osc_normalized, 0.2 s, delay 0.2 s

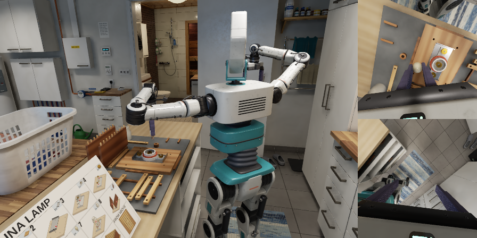R 350 -369 319, 0 0 -100, 0 -100 0, 128. L 296 406 142, 1 0 -100, -98 19 -1, 30. Base. Camera -895 761 647, 86 -38 -33, -42 -91 -3

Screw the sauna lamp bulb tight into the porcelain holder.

[0.000, 0.000, 0.000, 0.000, 0.000, 0.000, -1.00, -0.183, 0.104, -0.012, 0.002, -0.007, 0.603, 0.56, 0.000, 0.000, 0.000]
